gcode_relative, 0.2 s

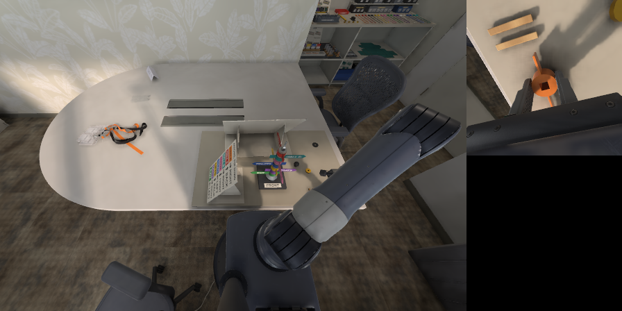R 324 -348 32, -1 0 -100, 100 1 -1, 36. Base. Head 0 56. Camera 12 152 818, 56 0 -83, 0 -100 0

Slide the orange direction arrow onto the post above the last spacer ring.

G91 G1 X0.2 Y0.6 Z19.8 A0.0 B0.0 C0.0 S0.0
